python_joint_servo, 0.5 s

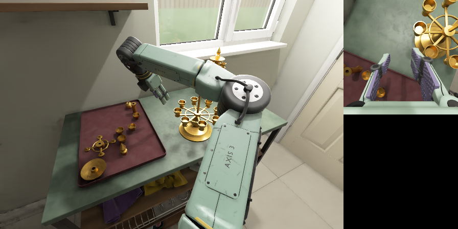R joints 35 113 -83 91 -95 102 98, 813 46 179, 34 -33 -88, -69 -72 0, 46. Torso joints 619. Base. Camera 242 -1 521, 79 -1 -62, -1 -100 0
arm.servo_j([0.612, 1.968, -1.441, 1.587, -1.659, 1.774, 1.705])
arm.gripper.move(0.046)
torso.move(0.619)
base.move(0.000, 0.000, 0.000)

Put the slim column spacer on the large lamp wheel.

arm.servo_j([0.370, 1.887, -1.532, 1.384, -1.762, 1.596, 1.421])
